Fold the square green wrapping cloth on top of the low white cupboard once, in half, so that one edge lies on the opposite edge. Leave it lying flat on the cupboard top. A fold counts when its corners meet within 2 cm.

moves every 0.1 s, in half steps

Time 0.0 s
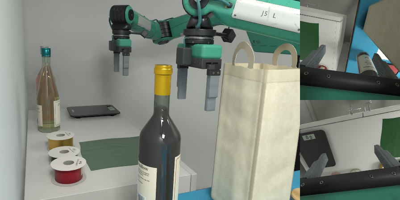C512 R471536521500600500538500408110e513493604 L524537403500600500538500408110e613499379

R502498502 L502498502
R502494502 L502494502
R502482502e499484494 L502482502e495484503
R502464500e499466494 L502464502e495466503
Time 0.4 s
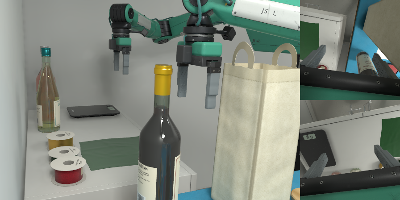C512 R471534521501600501538500408110e512492604 L524536403501600500538500408110e613498378

R502450500e499454494 L502450502e495454503
R504442501e497452495 L502442502e494452501
R502448502e497456495 L502446502e492454502
R500454502e499458494 L500454502e495458503
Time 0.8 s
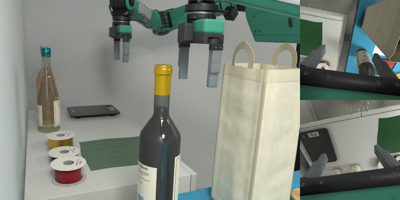C512 R471523521500600500538500408110e512482604 L524524403500600500538500408110e613488378

R502456502e499458494 L502456502e495458503
R502454500e499456494 L502454500e495456503
R502456502e499458494 L502456500e495458503
R502458502e499458494 L502458502e495458503
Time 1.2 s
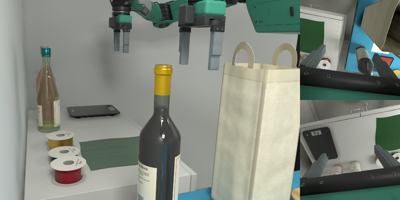C512 R471513521500600500538500408110e512473604 L524515403501600500538500408110e613479378

R502466502e501462496 L502466502e496460503
Re501478496 L502484502
hold
hold
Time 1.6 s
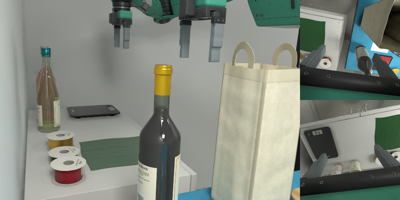C512 R471511521500600500538500408110e513468604 L524513403500600500538500408110e613473379

hold
hold
R510506488500484500500 L496498519500484500500
R519518474500468500500 L488500541500468500500
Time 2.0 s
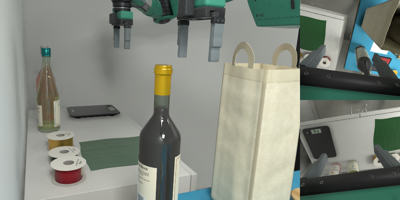C512 R472512519501600500545500411110e512468603 L523513405501600500545500411110e612474379

R524534460500462502500 L480508559500462500500
R527544455500460502500 L476516568500460502500
R529550453500460500500 L476526572500460502500
R529552455500462500489 L478532570498460500489
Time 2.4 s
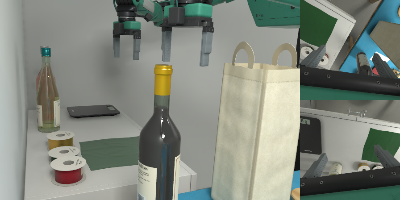C512 R477520511500600501566500425110e512471597 L519516417500600501566501425110e605479386

R526554458500462500500 L481542563500462500500
R526558460500460502482 L483552557500462502476
R524558460498460502500 L484560548500462502500
R523558463498462500483 L487564544500462502483
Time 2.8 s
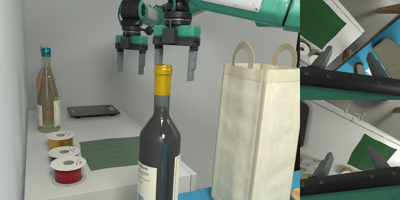C512 R482534501499600500586501449071e513476590 L514528430500600500586500449072e600487394

R521560465500462500500 L489566537500462500500
R521564465500462502483 L491570533500460502483
R520562467500462502500e505516464 L491574526498460502500e495532534
R520564469500462500483 L494576522498462502483
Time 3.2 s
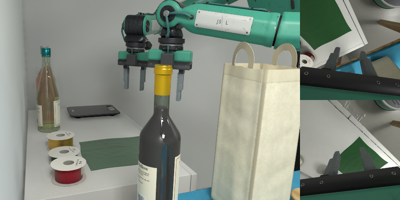C512 R486548494499600501597501475037e515481583 L512544436499600500597501476037e599495402

R519564472500460500500 L495576517500462502500
R519566474498462500495 L497576515500462502495
R517566476498462502500 L498576511500462500500
R516568478500460502500 L498578511500462500500
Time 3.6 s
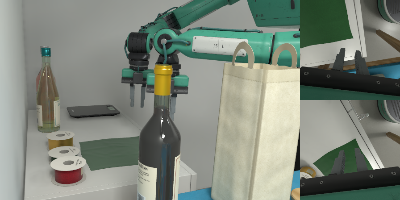C512 R490562488499600500600501503023e517485576 L511561439500600500600500503023e600502409

R514564479500462502500 L499572506500462502500
R512560481500462500500 L501568504498460502500
R510548488498462500500 L500552502498460502500e499516525
R509536492498462500500 L500538502500464502500
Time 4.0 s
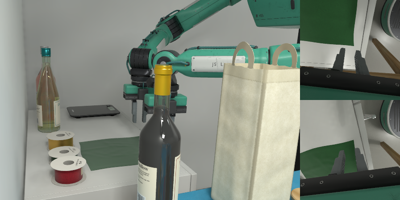C512 R492573485499600500596501528023e520490570 L510573440499600499596501528023e600508416

R504518497500476502500 L502518502500478502500
L502506502
hold
L502496500500500500500
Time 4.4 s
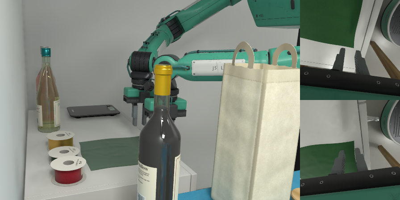C512 R492576484498600500593502538023e521490569 L510576440499600499593502538023e601509417

hold
hold
R503496504 L502496502
hold
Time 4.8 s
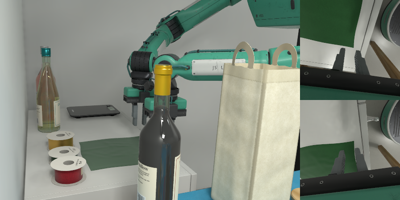C512 R492575484498600500593502538023e521490569 L510575440499600500593501538023e601509417

L502496502
hold
hold
R504500499 L502502502
R504520499 L502520502
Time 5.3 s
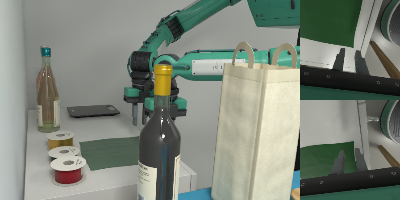C512 R492576484498600500593502538023e521490569 L510576440499600499593501538023e601509417

R506540499 L503542504
R506548501 L503550505
R504540501 L503542504
R504530501 L503532504
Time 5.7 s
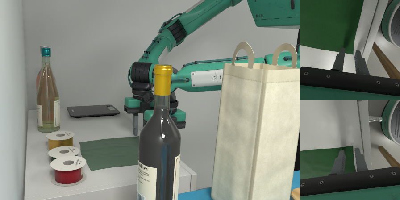C512 R493585484499600500593501538023e524494566 L511585441499600500593501538023e600511420

R502520502498498500500 L502522502
R502512502 L502514502
R500508502500500500500 L500508502
R500508502 L502508502
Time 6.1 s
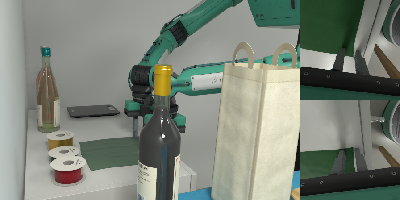C512 R493587484498600499592502538023e525495565 L511588441498600499593502538023e600511422

L502506500
R502506502
R500506502500500498491 L500506500500498498490
R496506501 L498506498
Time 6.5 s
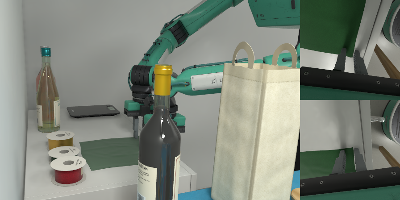C512 R493587484498600499592502538021e525495564 L510588441498600499593502538018e600511422

R493506497500500498479 L493506497500500500482
R493506497 L493504497
R494504499502500500500 L495504497
hold
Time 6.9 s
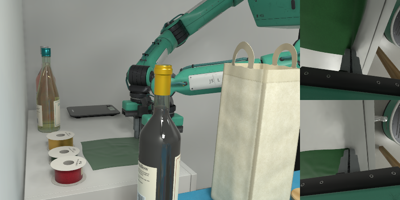C512 R491587483499600499592501538002e525495563 L508588440498600499593502538002e598510423

R498504500 L500506498
hold
hold
R514496507 L515496505
R529490512 L531490510
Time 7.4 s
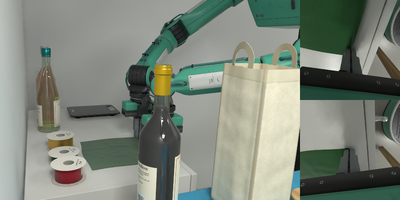C512 R491587483499600499592501538002e525495563 L508588440498600499593502538002e599511422

R545488519 L546488517
R552490522 L552488522
R545492519 L545492519
R527490511 L527490511
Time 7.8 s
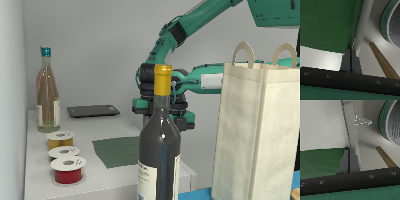C512 R500585487499600499592502538002e524496572 L518586444498600499592502538002e608514419

R500476498498500502500 L500478500500500502500
R475460489497500507500 L474460491499500504500
R453436481496500509500 L452436486496500509500e467474491
R442422477494500511500 L441422482494500511500e459468488
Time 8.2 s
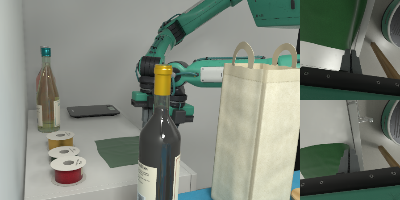C512 R496578485495600498592506538002e522493573 L514578443495600498592506538002e606512417

R438426476495500513500 L438426476495500513500e460468492
R442442475495500513500 L440442478495500513500e461474498
R451460480496500511500 L449462482496500511500
R465478487498500509500 L465478487497500507500
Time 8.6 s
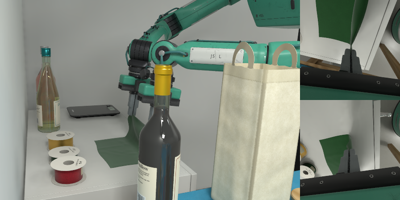C512 R484565480486599494591515538002e518487570 L501566438486599494591515538002e599507416

R480490494 L482490492497500505500
L495496497
hold
hold
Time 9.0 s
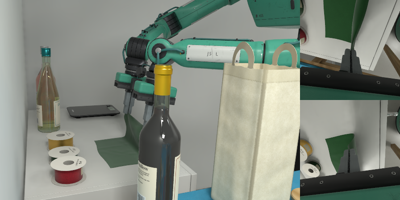C512 R481564479484599494591517538002e518486569 L499565437484599493591517537002e597506416

hold
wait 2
L502500502
hold
hold
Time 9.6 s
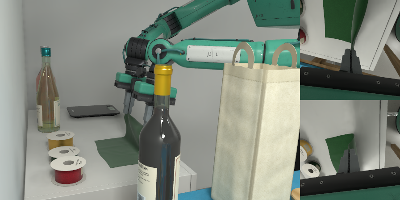C512 R481564479484599494591517538002e518486569 L499565437484599493591517537002e597506416

hold
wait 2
R482500492497500505500 L482498494499500504500
R462504484496502509500 L462502485498500511500
R446522477495502513500 L444518479497500513500
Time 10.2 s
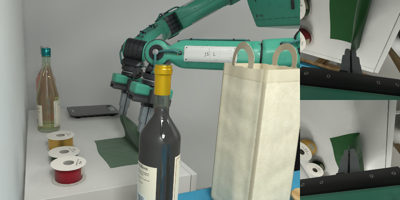C512 R477565478482598492591520537002e518486567 L495566435481598492591520537002e596505417

R437542472495500515500e516506439 L435540475495500515500
R439560474495500515500e524512428 L435558473493500516500
R444566477495500513500e532516420 L442566477495502513500
R458564484494500511500 L456560483496502511500
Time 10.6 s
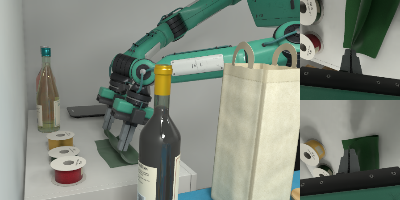C512 R464576472473596489589529536002e522488554 L482577430473596489589529536002e587503425

R469552488496500509500 L469550488496500509500
R483534495497500507500 L482532492
R493520497 L491518498497500505500
hold
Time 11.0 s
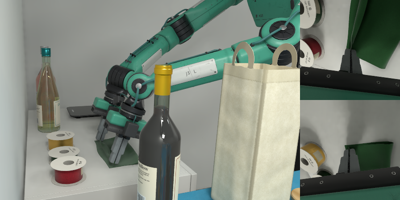C512 R459585469469594487587534535002e528491543 L476586428468594487587534535002e581500432

R502500502500500502500 L502502502
hold
hold
hold
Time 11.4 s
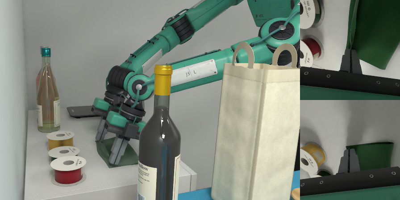C512 R459585470468594487587534535002e529491542 L476586428468594487587534535002e581500433

R505498503
L504494501
hold
hold
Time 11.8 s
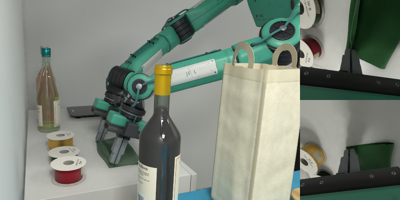C512 R459585470468594487587534535002e529491542 L476586428468594487587534535002e581501432

hold
R505494503500500500512 L502494502500500500512
R505490503 L502490502
R502482502 L502484502
R502474502500500500510 L504474501500500500510
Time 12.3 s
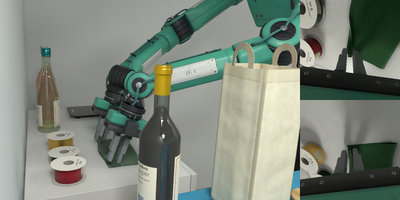C512 R459585470468594487587534535014e528490543 L476585428468594487587534535014e582501432

R502452502 L504454501
R503432504500500500536 L502436502500500500536e506490470
R502412502 L502414502e505484464
R502404502500500500526 L502402502500500500526e503482465
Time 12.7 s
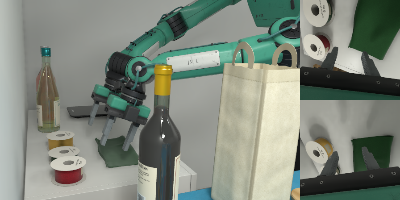C512 R459572470468594487587534535060e522486552 L476572428468594487587534535060e585500425

R500410500 L502412502
R502432502 L502436500
R502462500 L502462500
R502486502
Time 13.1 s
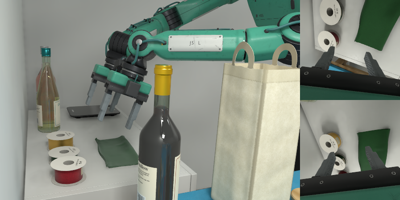C512 R459558470468594487587534535070e517481558 L476559428468594487587535535070e586498420

hold
hold
hold
hold
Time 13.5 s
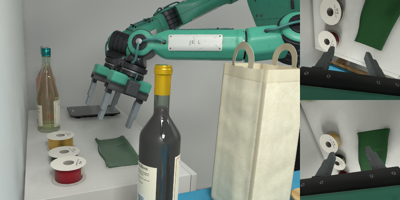C512 R459558470469594487587534535070e517481558 L476558428468594487587534535070e586498420

hold
hold
hold
hold
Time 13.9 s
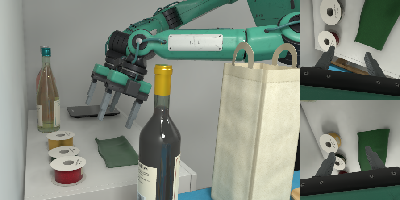C512 R459558470469594487587534535070e517481558 L476558428468594487587534535070e586498420

done
